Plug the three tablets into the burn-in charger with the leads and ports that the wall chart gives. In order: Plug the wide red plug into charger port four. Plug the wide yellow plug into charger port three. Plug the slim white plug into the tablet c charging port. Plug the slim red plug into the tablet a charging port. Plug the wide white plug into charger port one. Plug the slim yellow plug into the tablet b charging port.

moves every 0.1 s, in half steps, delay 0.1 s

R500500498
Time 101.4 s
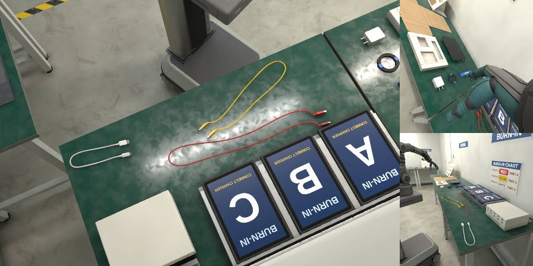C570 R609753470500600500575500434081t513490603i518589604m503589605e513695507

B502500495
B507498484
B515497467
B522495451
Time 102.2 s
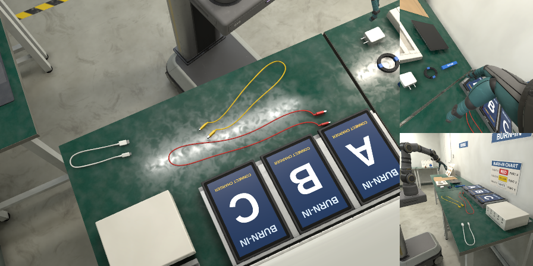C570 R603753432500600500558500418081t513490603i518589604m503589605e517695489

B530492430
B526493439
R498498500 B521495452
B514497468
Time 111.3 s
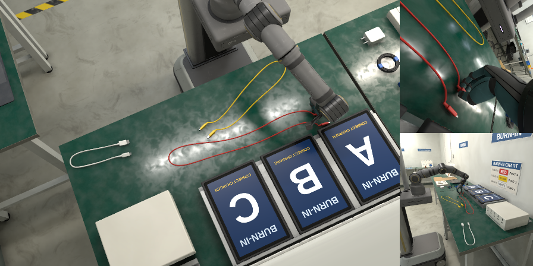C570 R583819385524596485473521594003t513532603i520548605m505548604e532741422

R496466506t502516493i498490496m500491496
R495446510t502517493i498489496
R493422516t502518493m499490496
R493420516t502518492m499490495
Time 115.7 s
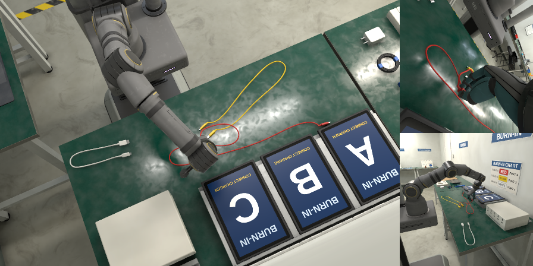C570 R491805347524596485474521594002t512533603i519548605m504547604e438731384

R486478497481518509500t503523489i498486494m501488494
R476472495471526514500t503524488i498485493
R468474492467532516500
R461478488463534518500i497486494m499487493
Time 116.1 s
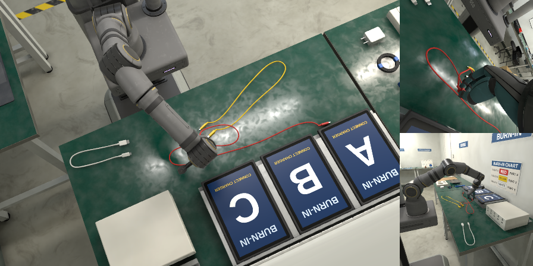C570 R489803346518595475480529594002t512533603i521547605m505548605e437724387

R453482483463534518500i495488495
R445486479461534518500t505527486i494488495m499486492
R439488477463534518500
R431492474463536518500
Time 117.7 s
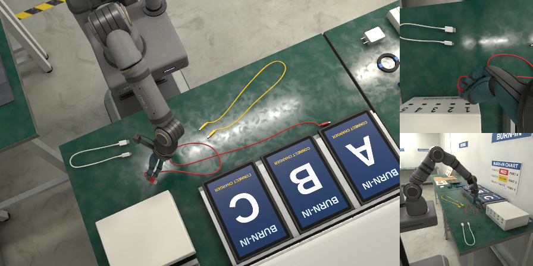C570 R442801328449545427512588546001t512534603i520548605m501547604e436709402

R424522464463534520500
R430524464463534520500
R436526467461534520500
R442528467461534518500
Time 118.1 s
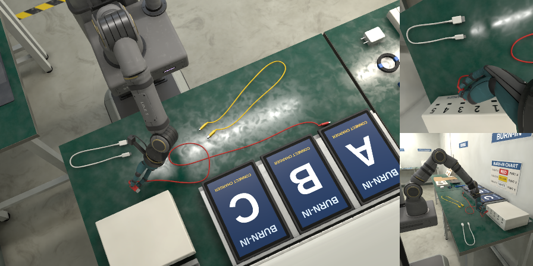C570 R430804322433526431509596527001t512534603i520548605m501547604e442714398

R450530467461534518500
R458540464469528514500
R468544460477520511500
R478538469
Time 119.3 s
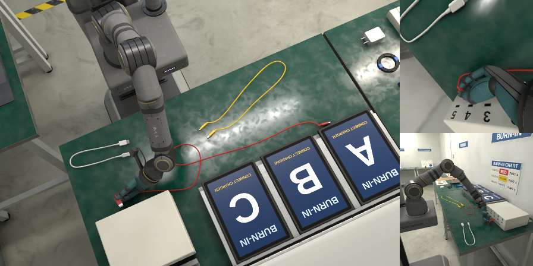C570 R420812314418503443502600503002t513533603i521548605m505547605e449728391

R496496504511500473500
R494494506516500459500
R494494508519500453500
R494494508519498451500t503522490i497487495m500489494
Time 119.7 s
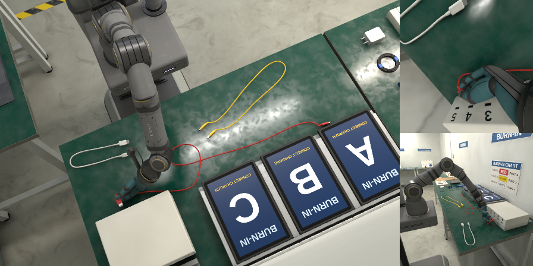C570 R420812315419517444515599509002t513533603i521548605m505547605e442722391

R494494508519498451500t503524488i496486494m500487493
R491494510519498451500t504527486i496485493m499486492
R489494509521500451500
R489494509521500451500i497484493m496486493
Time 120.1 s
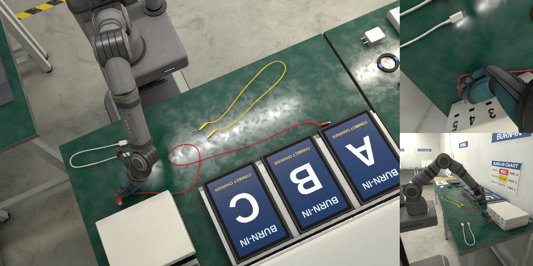C570 R419812317427542446538591518001t513533603i519548605m508547605e430716392

R489496511521500451500
R487496511521500451500
R487498513519500451500
R487498511519498451500
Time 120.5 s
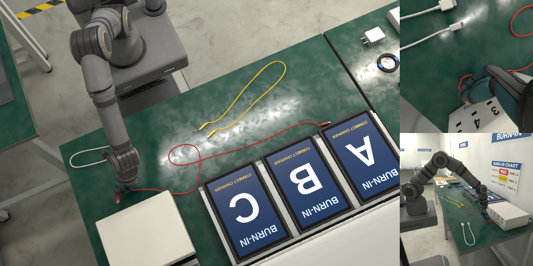C570 R418813319440564452559576527002t513532604i514548605m506546604e417715392

R487500513519498451500
R487502513521498451500
R485504513521500449500
R485504511521500449500
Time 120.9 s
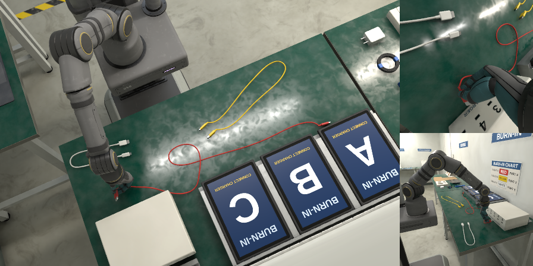C570 R417813321458581459575557534002t513532604i515548605m506545604e405717392

R487506511521500449500
R487506511519500451500
R487508511519500451500
R487508511519500451500t502525487i502485494m499489494
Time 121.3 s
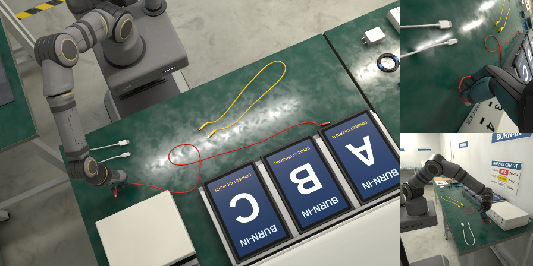C570 R416814323480593468587532538001t513532604i515548605m506545604e394723392

R487512511519498451500t502523489i503487495m499491495
R487524513516498459500t501520491i502489496m498492496
R487534513512500469500t502521491i499489495
R491532512507500480500t501514495i499494498m498495497
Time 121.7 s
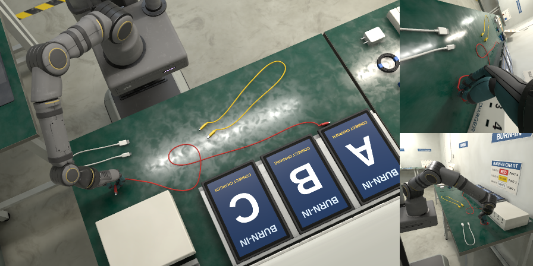C570 R414817325503597476591507541001t513532604i519546605m506546605e387732390

Rt500500499i501504499m500504499
R500510504502500496500t500490500i501510500m500510500
Rt500488500i501512500m500511500
Rt500488501i500512501m500509501
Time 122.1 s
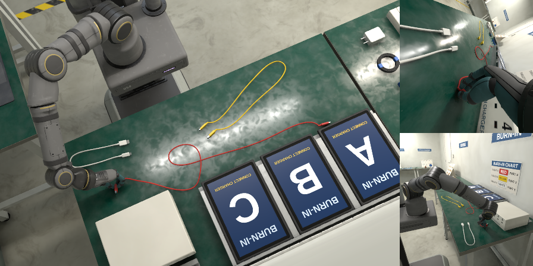C570 R414820326509597479591501541010t513528604i520551604m506552604e385735390

Rt500494501i500509501m500504501
R500500500t500499501i500507501
R500498500t500501500
R500486500m500499500
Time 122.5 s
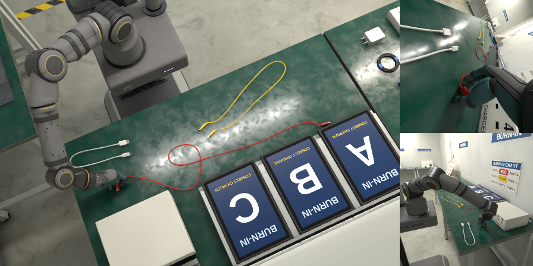C570 R414820326509597479591500541026t513520605i519559605m506558606e385735390

R500472498
R495460486i501501500
R489458473i501497500
R490468471i500496500
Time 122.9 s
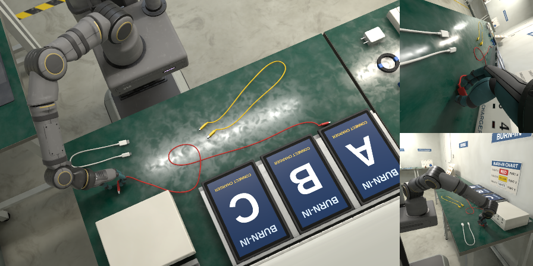C570 R413816326509597479591501541026t513521604i520562606m506557606e386733391

hold
hold
Ri500499500
hold
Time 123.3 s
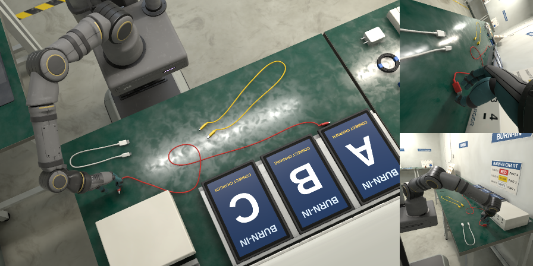C570 R412813323509597479591501541024t513521604i520558606m506557606e386734390

hold
R502470498500514500500t500498500i500501500m500502500
R504446498500528500500
R504444498500540500500
R506468498500544500500
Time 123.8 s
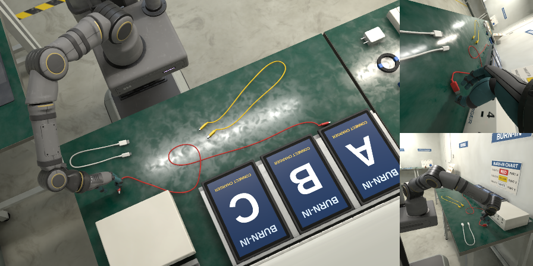C570 R412809322507597478594501534026t513520604i520559606m506559606e386729392

R506510498500538500500
R504544498500528500500
R502546498
R500534498
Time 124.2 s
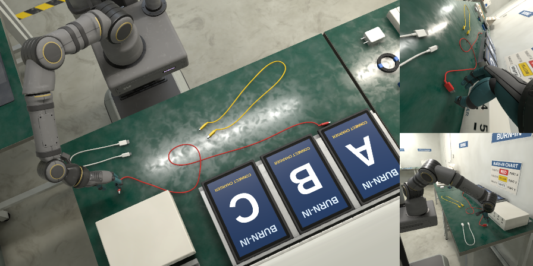C570 R413810322503597477599501516027t513519604i520559606m506559606e385728394

hold
hold
hold
hold
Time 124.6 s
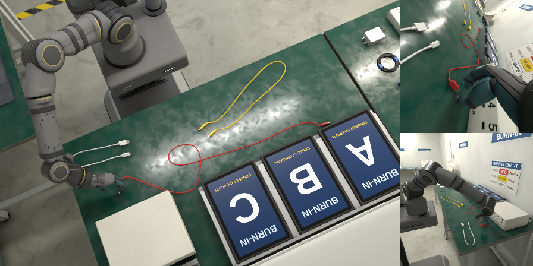C570 R413813322502597477599501514027t513519604i520559606m506559606e385728394

hold
hold
hold
R502500502
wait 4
R511512515
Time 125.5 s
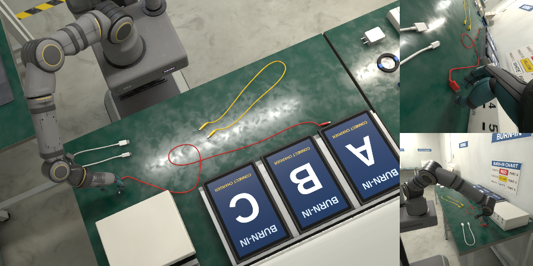C570 R413813322502597477599501514027t513519604i520559606m506559606e385728394

R521524525500500498500
R523532527
R517534519t500503500i500496500m500497500
R510530509i500497499m500498499
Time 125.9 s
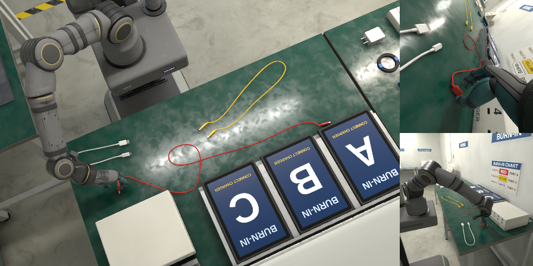C570 R416817326503597477599500514026t513520604i520558606m506559606e384728395

R504526502t501512497i499493498m500494498
R502518500t500501500i500499500m500499500
Rt500509498i499496499m500495499
R500506500t499497501i501501501m500500501
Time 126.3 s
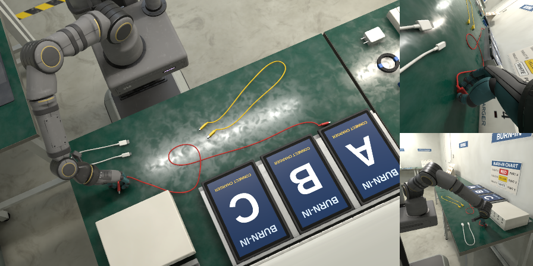C570 R416820326503597477599500514016t513526604i520554605m506555605e384730394

Rt500504499i500498499m500497499
Rt501510497i500495499m499495498
Rt502519493i499490497m499490496
Rt502520492i499489497m499490496
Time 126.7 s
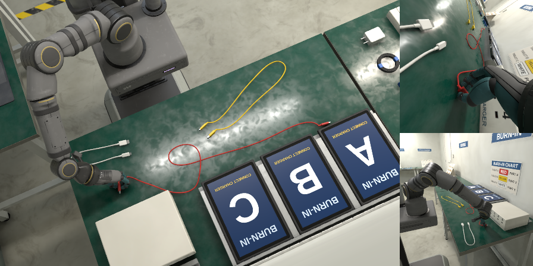C570 R416820326503597477599500514005t514533602i520550604m505550603e384730394

Rt502517493i498490497m500491497
R500500500
R500498500t502517492i498489496m500491496
R500492500t502518492i499488496m499490496
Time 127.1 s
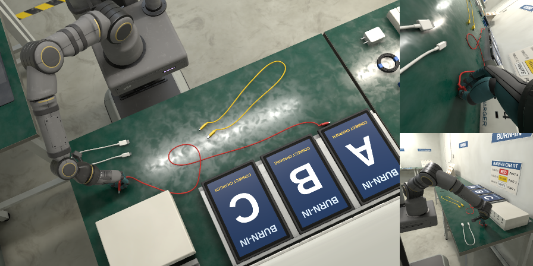C570 R416820326503597477599500514003t514534602i519549604m506549603e384730394

R500486500t501516493i499490497m499492497
R500476500t500511496i499492498m499494498
R500466500t500512495
R500454498
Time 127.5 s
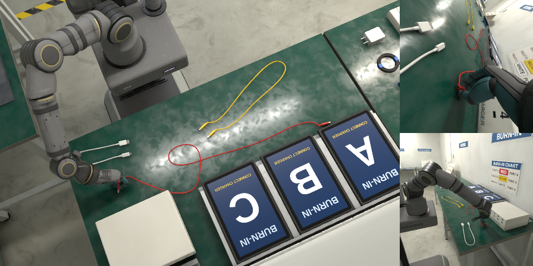C570 R416818326503597477599500514003t514533603i519549605m505548604e384728395

R500440500t501514495i499491497m500493498
R502442500
R502458500
hold
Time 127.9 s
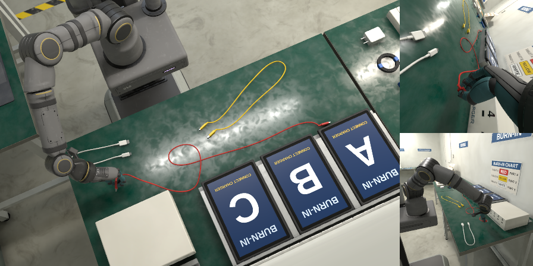C570 R416810326503597477599500514003t513532603i520548605m505548605e385724397

R500492500
R500496500
hold
hold
R502494498497498514500t501517493m499492496
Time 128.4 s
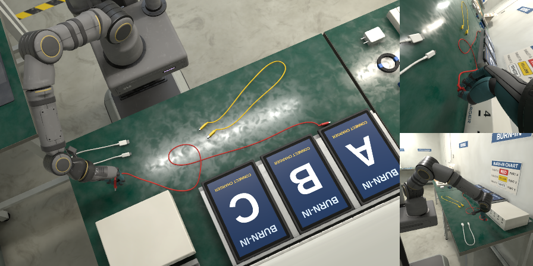C570 R416809326503597477599500514003t513532603i520548605m505548605e386723397

R504492496493494528500t501519492i498490496m499491495
R506490494490492542500
R508490494487490547500
R508492492485490549500
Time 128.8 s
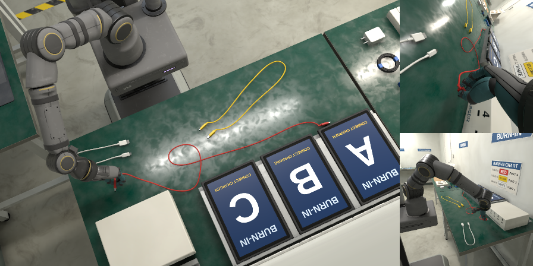C570 R416808326491596474598513516003t513533603i520548605m504548604e391719398

R509492490485490551500t502520491i498489496m500491496
R509494488485490551500
R511496487485490551500t501518492i498490496
R511498485485490549500t502521490i498488495m500490495
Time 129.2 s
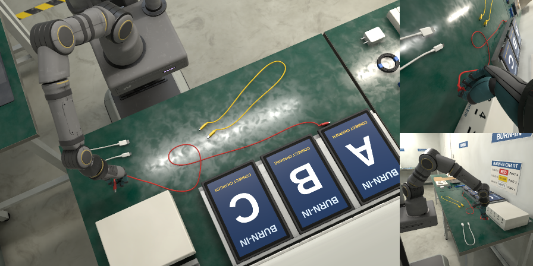C570 R417807324469589466590539519003t513533603i520548605m505548605e401713398

R511500485485490549500t502524488i497487494m500488494
R509502484485490549500t503526486i497486494m499487493
R509504482485490551500
R509506482485490551500
